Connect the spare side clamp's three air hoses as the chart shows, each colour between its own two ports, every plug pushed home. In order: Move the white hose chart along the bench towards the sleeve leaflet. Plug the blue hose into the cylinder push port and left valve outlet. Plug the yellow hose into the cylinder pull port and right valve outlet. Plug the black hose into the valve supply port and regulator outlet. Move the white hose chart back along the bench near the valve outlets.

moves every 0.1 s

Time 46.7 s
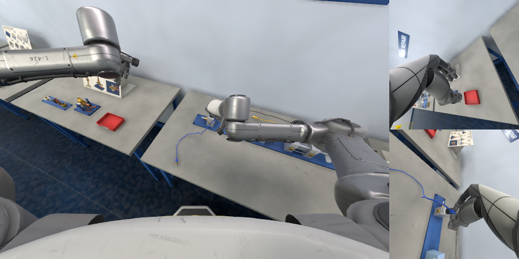C553 R529621358531591529432500573000t518541623i519564623m507549567r489547560e613589314 L427577375458591500499500400042t514478634i525420636m506420635r489419631e366536303 E500553

B435502423
Rt502514494m500500501 B437502425
B440502430
B446501436
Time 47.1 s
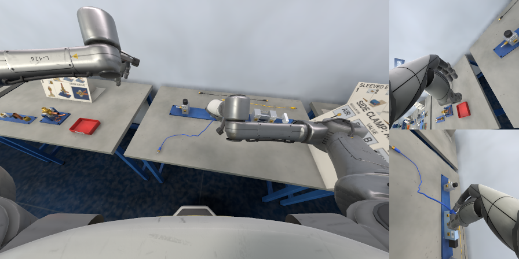C553 R529621359531591529432500573000t518541623i519564623m507549567r489547560e614589314 L426577375458591501499500400042t514478634i525420636m506420635r489419631e367536305 E500553

B453501444
B461500454
Rt502514494 B470500465
B481500478
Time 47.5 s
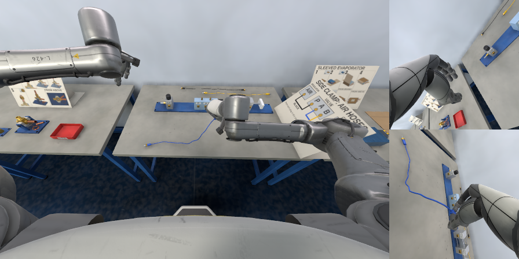C553 R529621359531590529432500573000t518541623i519564623m507549568r489547560e615589311 L427577376458591501499500400042t514478634i525420636m506420635r489419631e369536306 E500553

B491500490
Rt502514494
Rt502514494
Rt502514494
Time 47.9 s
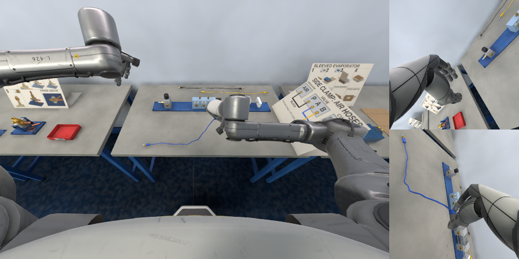C553 R529621359531591529432500573000t518541623i519564623m507549568r489547560e617589307 L427578375458591500499500400042t514478634i525420636m506420635r489419631e370536304 E500553

Rt502514494
Rt502514494
Rt502514494
Rt502514493
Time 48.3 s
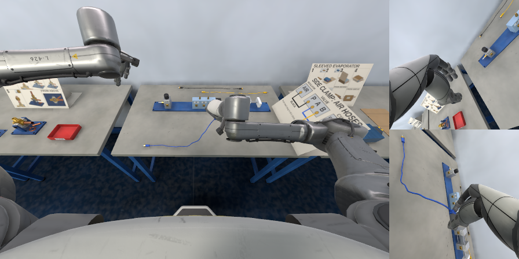C553 R529621358531590529432500573000t518541623i519564623m507549568r489547560e617589308 L427577375458591501498500400042t514478634i525420636m506420635r489419631e369536305 E500553

Rt502514493
Rt502514493
Rt502515494
Rt502515494
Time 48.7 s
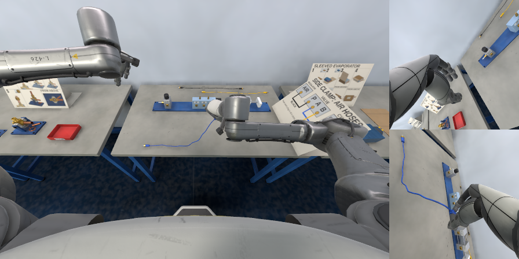C553 R529621358531590529432500573000t518540623i519564623m507549568r489547560e617589307 L427577375458591500498500400042t514478634i525420636m506420635r489419631e370536304 E500553

Rt502515494
Rt502515493
Rt502515493
Rt502515493
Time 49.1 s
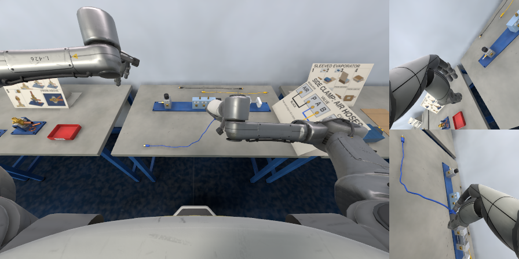C553 R529621358531590529432500573000t518540623i519564623m507549568r489547560e617589307 L427577375458591500498500400042t514478634i525420636m506420635r489419631e370536304 E500553

Rt502515493
Rt502515493 Lt500501500i500498500m500501500
Rt502515493 Lt499508501i499490501m499509496r500506498
Rt502515493 Lt497519501i496479501m499524478r499521486
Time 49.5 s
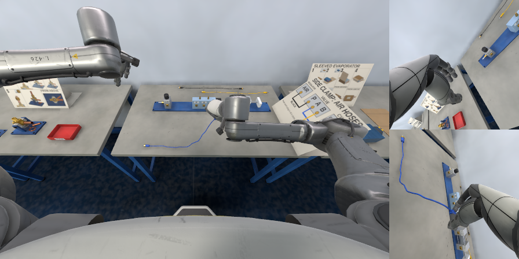C553 R529621358531590529432500573000t518540622i519564623m507549568r489547560e617589308 L427577375458591500498500400047t513483635i524413637m506426632r489423630e370536304 E500553

Rt502515493 Lt496526500i495477500m500531458r500537461
Rt502515493 Lt496523498i493479497m501521453r500530452
Rt502515493 Lt498514498m501507471r501514461
Rt502515493 Lm501501488r501502481
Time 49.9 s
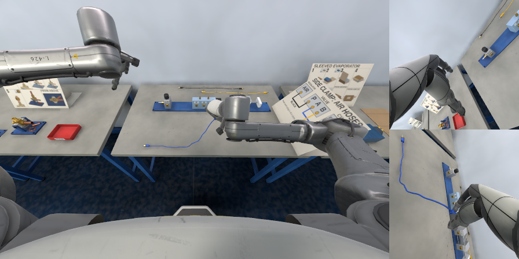C553 R529621358531590529432500573000t518540622i519564623m507549568r489547560e617589307 L427577375458591500499500400072t509509633i517389634m506452583r489458578e370536304 E500553

Rt502515493 Lm500500496r501501493
Rt502515493 Lr500499495
Rt502515493 L501501498t501496501i500506501m500500499
Rt502515493 L501507496t501492501i500510501
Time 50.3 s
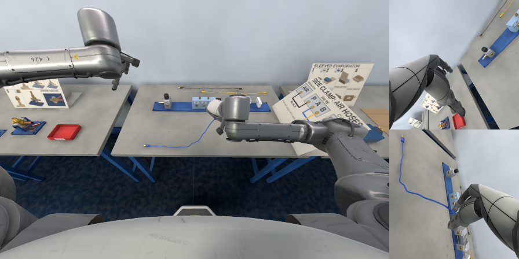C553 R529621358531590529432500573000t518540622i519564623m507549568r489547560e617589307 L427578375458591501498500400069t509508634i516392635m507453580r489457572e370536304 E500553

Rt502515493 L501516493t502490501i500512501
Rt502515493 L501527490t502490500i500511500
Rt501515493 L502537487500501500500t502490500i500510497
Rt501515493 L502543486t502491496i500510493
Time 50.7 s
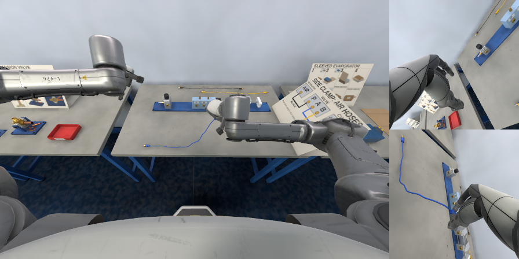C553 R529621358531590529432500573000t518540622i519564623m507549568r489547560e617589308 L427592371458591501498500400048t511494634i516408634m507453581r489457572e368542304 E500553

Rt501515493 L502546485t502490493i500510490
Rt501515493e501500500 L502547484500501500500t502490490i500510491e498525498
Rt501515493 L502547484t502490491i500509495e499526497
Rt501515493 L503547484t502490495i501509499e499527497
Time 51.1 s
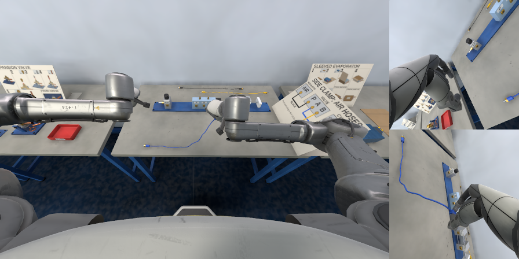C553 R529622358531590529432500573000t518540622i519564623m507549568r489547560e617589307 L428613364458591501497500400028t514481623i517420624m507453581r489457572e367554302 E500553

Rt501515493 L502547484500501500500t502492498i501505500e501529497
Rt501515493 L502546485t501494500i501505500e502529497
Rt501515493 L502542488t501496500i501504500e503527497
Rt501515493 L502538489t500496500i500504500e504524498
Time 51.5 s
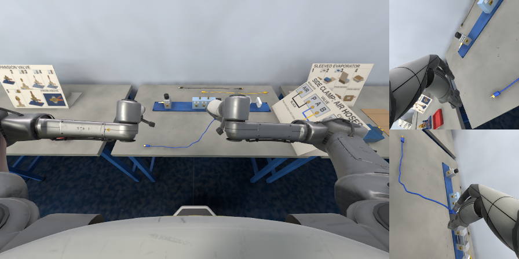C553 R529621358531590529432500573000t518540622i519564623m507549568r489547560e617589308 L429632359458591501496500400017t516474622i518427624m507453580r489457572e367565301 E500553

Rt501515493 L501534491t499503500i500503500
Rt501515493 L501532492501501500500t500496498i501508497m500500498r500500498
Rt501515493 L501532493t500498500i500500499m500501500r501500500
Rt501515493 L501532493t500495499i500502499m500500499
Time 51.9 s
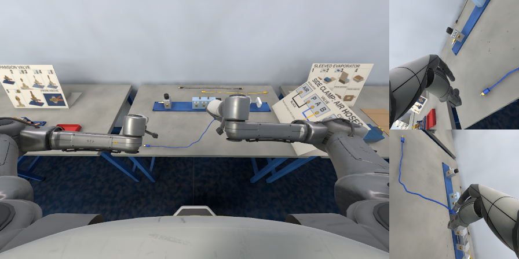C553 R529621358531590529432500573000t518540622i519564623m507549568r489547560e617589308 L429647356458591502495500400013t516471622i518431622m507453580r489457571e369575299 E500553

Rt501515493 L501532493t500499501i499496502m500500501r500500501e506518499
Rt501515493 L501532493e506516499
Rt501515493 L501530493i500498501
Rt501515493 L501524494
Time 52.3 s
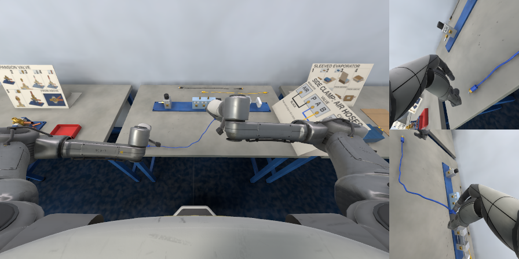C553 R529621358531590529432500573000t518540622i519564623m507549568r489547560e617589308 L429661354458591502495500400013t516471622i518428624m507453580r489457571e371582297 E500553

Rt501515493 L501517496
Rt501515493 L500508498
Rt501515493 L500502498
Rt501515493
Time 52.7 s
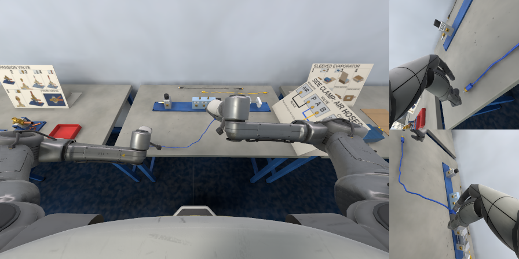C553 R529621358531590529432500573000t518540622i519564623m507549568r489547560e617589308 L429664353458591502495500400013t516471622i518428624m507453580r489457571e371586296 E500553

Rt501515493 L501499499
Rt501515493
Rt501515493
Rt501515493
Rt501515493
Rt501515493
Rt501515493 L501498499
Rt501515493
Rt501515493 L501499499
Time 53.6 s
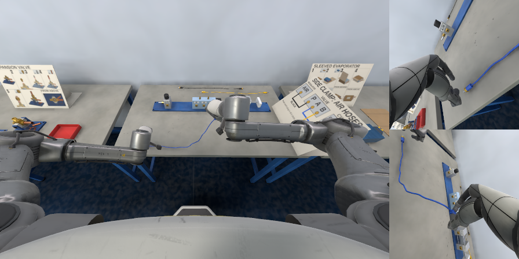C553 R529621358531590529432500573000t518540622i519564623m507549568r489547560e617589308 L429664353458591502495500400013t516471622i518428624m507453580r489457571e371586297 E500553

Rt501515493
Rt501515493
Rt501515493 L500505499500501500500
Rt501515493 L501515498500502500500
Rt501515493 L501522497500503500500
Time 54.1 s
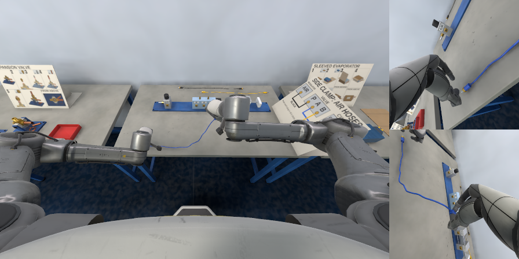C553 R529621358531590529432500573000t518540622i519564623m507549568r489547560e617589308 L429667353458591503494500400013t516471622i518428624m507453580r489457571e372587296 E500553

Rt501515493 L502523497500504500500e505510500
Rt501515493 L501519497e505508501
Rt501515493 L501513498
Rt501515493 L501510499
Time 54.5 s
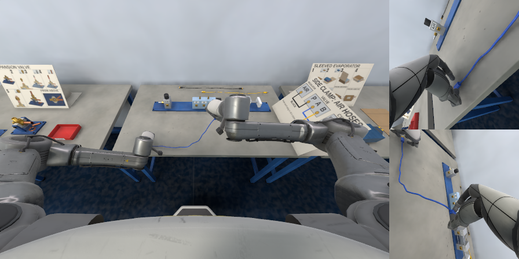C553 R529621358531590529432500573000t518540622i519564623m507549568r489547560e617588308 L430675352458591504490500400013t516471622i518428624m507453580r489457571e374591295 E500553

Rt501515493 L500508499
Rt501515493 L500505499
Rt501515493 L500502499
Rt501515493
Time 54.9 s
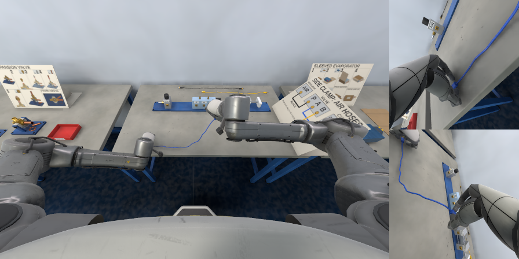C553 R529621359531590529432500573000t518540622i519564623m507549568r489547560e617588308 L430678353458591504490500400013t516471622i518429623m507453580r489457571e374593295 E500553

Rt501515493
Rt501515493
Rt501515493 Li499499501
Rt501515493
Rt501515493
Rt501515493 L500500498t500499500
Rt501515493 Lt501496500i500503501
Rt501515493 Lt501495500i501505500
Rt501515493 Lt501495500
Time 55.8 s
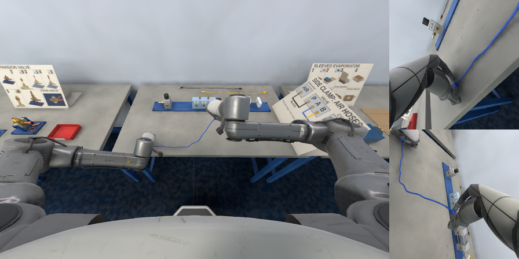C553 R529621359531590529432500573000t518540622i519564623m507549568r489547560e616588308 L430678353458591504490500400008t517467622i518431624m507453580r489457571e374592295 E500553

Rt501515493 Lt501495500i501506500
Rt501515493 Lt501495500i501505500
Rt501515493 Lt501495500i500505500
Rt501515493 Lt501495500i500505500
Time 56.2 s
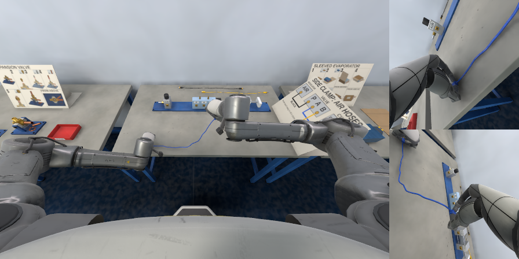C553 R529621358531590529432500573000t518540622i519564623m507549568r489547560e616588308 L430677353458591504490500400001t518462623i518435624m507453580r489457571e374592295 E500553

Rt501515493 Lt500499500i500501500
Rt501515493 Lt501487495i502512494m500500498r500500498
Rt501515493 Lt503477488i505522486m500500496r500500497
Rt501515493 Lt504470484i507528481r500500497
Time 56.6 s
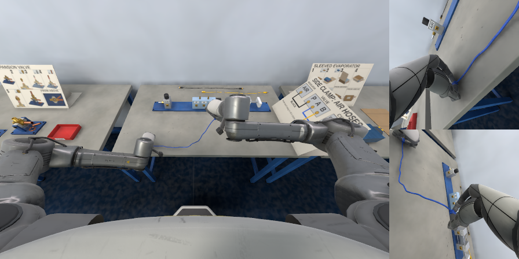C553 R529621359531590529432500573000t518540622i519564623m507549568r489547560e617588308 L430678353458591504490500400000t518460622i519437623m507453577r489457569e374592295 E500553

Rt501515493 Lt503471484i506527482m500500497r500500497
Rt501515493 Lt503470484m500500497r500500497
Rt501515493 Lt503470484m500500497r500500497
Rt501515493 Lt504470484m500500497r500499497
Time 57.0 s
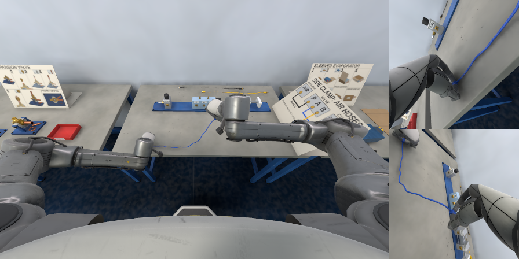C553 R529621359531590529432500573000t518540622i519564623m507549568r489547560e617588308 L430678353458591504490500400000t518460622i519437623m507453573r489456565e374592295 E500553

Rt501515493 L500500499t504471484m500500497r500499497
Rt501515493 Lt504471484m500500497r500499497
R500501501t501515493 L501495499t504471484m500500497r500499497
R501504504t501515493 L502487499t504471484m500499497
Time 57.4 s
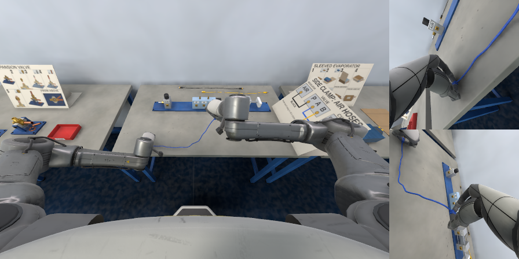C553 R529621359531590529432500573000t518540622i519564623m507549568r489547560e616589308 L430676352458591504490500400000t518460622i519437623m507453570r489455562e374592295 E500553

R501507506500499500500t501515493 L503480499500502500500t503473486i505525485r500499498
R501508507500497500500t501515493 L505477499500506500500t502478489i504521488m500499498r500499498e495484505
R501511509500495500500t501515493 L511475503499509501500t501483492i503516492m500499498r500499498
R501514513499493500500t501515493 L519472509498512501500t501486494i502513494r500498499
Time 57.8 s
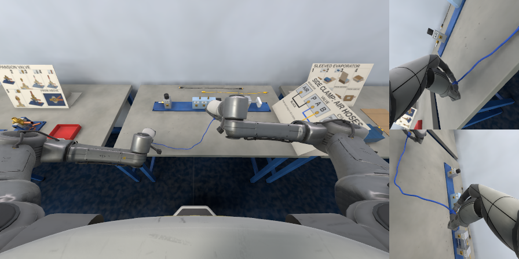C553 R530626363530590530428501569000t518540622i519564623m507549568r489547560e617589307 L434666354458590508480499402000t518460622i520437623m507451567r489454559e372586297 E500553

R502514513499492499500t501516492i503486493 L522477511498515501500t501486494r500499500
R502510510499491499500t502519490i504483491 L518485510498517500500t501486494
R501506506498490499500t502522489i504480489 L515490509498518500500t501485493i503514493m500500501
R500505505498490500500t502524488i500478487 L515490509498519500500t502481491i504517491e500482509
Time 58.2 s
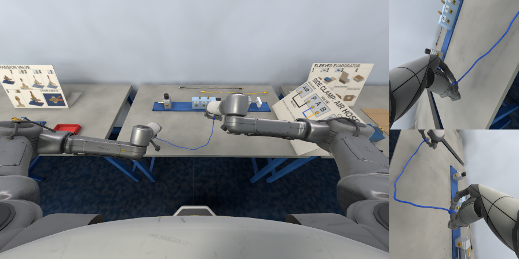C553 R530631368527591532419504558000t518542621i524563624m507549568r489547560e619587307 L442660358460590516456496411000t518459622i520437623m507451567r489453559e373580301 E500553

R501506506499490500500t503526487i496476485 L516490510498519500500t502479490i504520489e502483510
R502508507499490499500t504529484i503472481 L517490512498519500500t502477488i500523486e503484510
R502508507498490499500t504530483 L519491513498519500500t503475487i496524484e505484512
R501508508498490500500t504530483i505473482 L520490514498519500500t504471485i504528481e507484514
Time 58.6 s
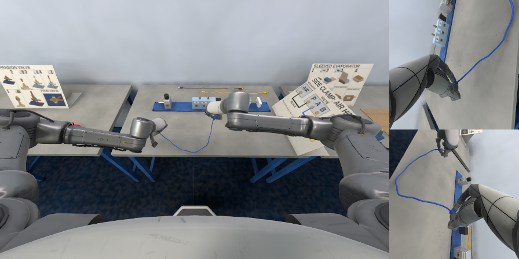C553 R530635371524591533411507545000t518541622i519563624m507549568r489547560e620584307 L450657365465590524432493427000t518459622i519437623m507451567r489453559e374573306 E500553

R501508508499490500500t504530483 L521490513498519500500t504471484e509484515
R501508507499491499500t504530483 L520489514498518500500t504470483e510481516
R501508507498491499500t504530483 L520489514498518499500t504470483i506527482
R501508508498490499500t504530483 L520490514498518499500t504470483
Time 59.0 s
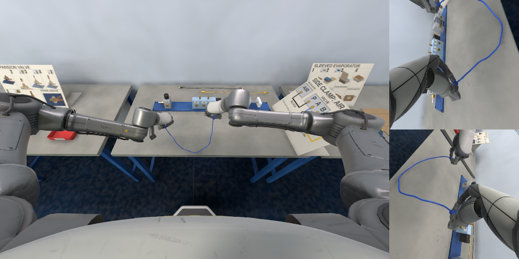C553 R530638375520592534406509532000t518541622i519563624m507549568r489547560e620580309 L459653371472591530414490449000t518460623i519437623m507451567r489453559e378565312 E500553

R501507508499490499500t504530483 L520489514498519500500t504470483
R501508508499490499500t504530483 L520489514498519500500t504470483
R501508508498490500500t504530483 L520490514498518500500t504470483
R501508507498490500500t504530483 L520490514498518500500t504470483
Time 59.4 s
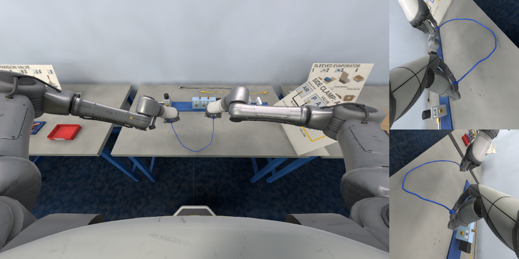C553 R530643379516592535402511517000t518541622i519563624m507549568r489547560e619576311 L468649378481592534404489475000t518460622i519437623m507451567r489453559e385555320 E500553

R501507507499491499500t504530483 L518490513498517501500t504470483
R501506505499493499500t505530483 L516491510498514501500t504470483
R501503504499495499500t505530483 L511493507498510500500t504470483
R500502501499497500500t504528485i505475484 L507495504499507500500t504473485i505525484
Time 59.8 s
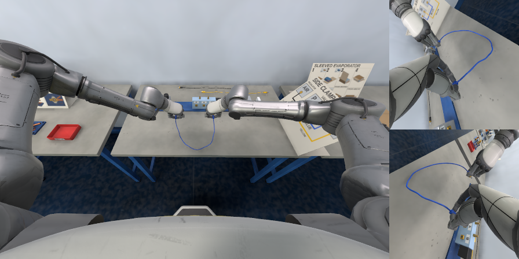C553 R530645382514593535401512507000t518541622i519563624m507549568r489547560e617573314 L474646382487593535401488495000t518460622i519437623m507451567r489453559e396543327 E500553

R499500500500498500500t503523488i503480488m500501499r500501499 L503497502t503475487i504523486
R499499499500499500500t503517492i503485492m500501498 L501498500t502481490i503518490m500500499
Rt502514494i501487494m500500499 Lt502486494i502513494
Rt502514494 Lt502486494
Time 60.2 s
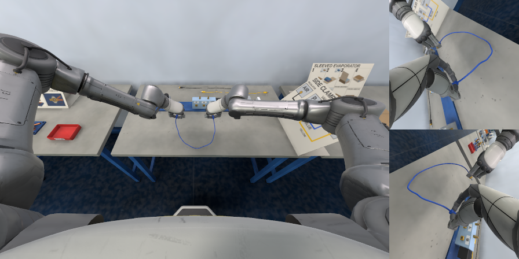C553 R530645382513593535401512506000t518541622i519564624m507549566r489547559e617572314 L475645383487593535401487496000t518459622i521437624m507451567r489453559e399540328 E500553

Rm500499501r500499501 Lt502487494
hold
hold
L500500498
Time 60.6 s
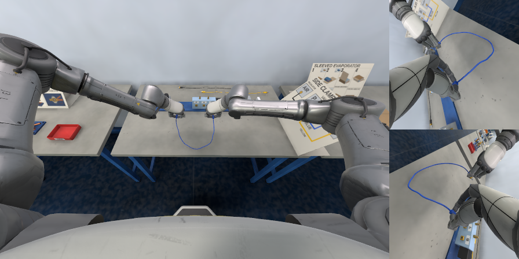C553 R530645382513593535401512506000t518540623i519564624m507548567r489546560e617572314 L475645383487593535401487496000t518460622i520437624m507451566r489453559e399541328 E500553

hold
hold
hold
B502497500
B509489500
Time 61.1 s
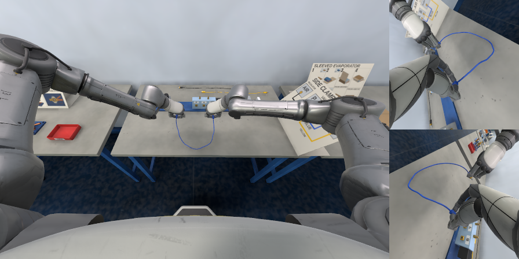C553 R531645382513593535401512506000t518540623i519564624m507548567r489546560e617573315 L475645383487593535401488496000t518460622i520437624m507451566r489453559e399541328 E500553

B518478499
B527468499
B533461498
B537455498
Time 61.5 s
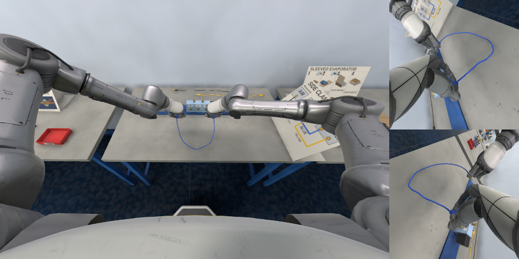C553 R531646383513593535401512506000t518540623i519564624m507548567r489546560e617573315 L476646383487593535401488496000t518460622i520437624m507451566r489453559e400541329 E500553

B539453498
B538454499
R499498497 B535459499
B529465498
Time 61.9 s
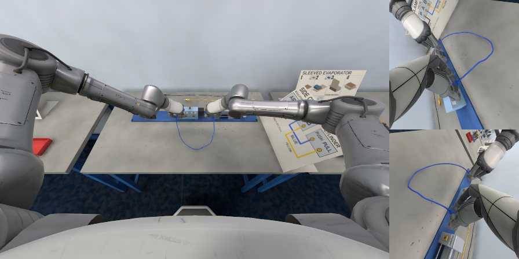C553 R530646382513593535401512506000t518540623i519564624m507548567r489546560e616572314 L475646382487593535401487496000t518460622i520437624m507451566r489453559e398541327 E500553

B522473498
B514483499
L497498496
hold
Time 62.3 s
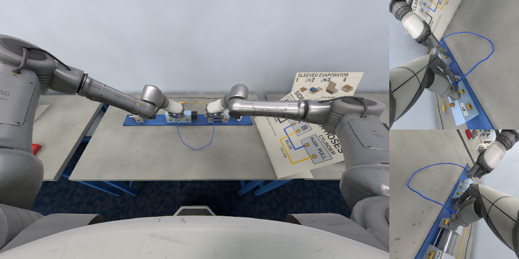C553 R529646381513593535401512506000t518540623i519564624m507548567r489546560e615572313 L474646382486593535401487496000t518460622i520437624m507451566r489453559e396541326 E500553

hold
hold
hold
hold
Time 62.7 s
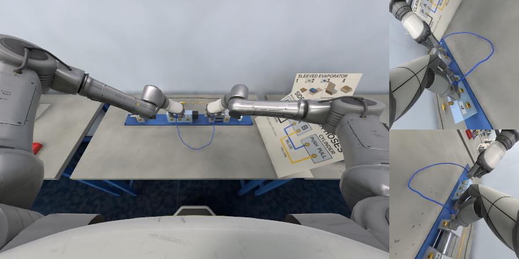C553 R531646382513593535401512506000t518540623i519564624m507548567r489546560e617573315 L475646383487593535401487496000t518460622i520437624m507451566r489453559e399541328 E500553

hold
hold
hold
hold
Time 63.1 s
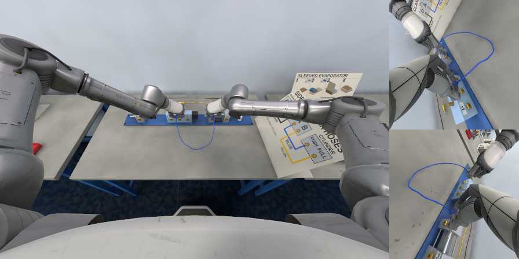C553 R530645382513593535401512506000t518540623i519564624m507548567r489546560e617573314 L475645383487593535401487496000t518460622i520437624m507451566r489453559e399541328 E500553

hold
R501508499500500499500 L501508498500500501500
R501518498500500498500 L501518497500500502500
R501528497500500497500 L501528496500500503500
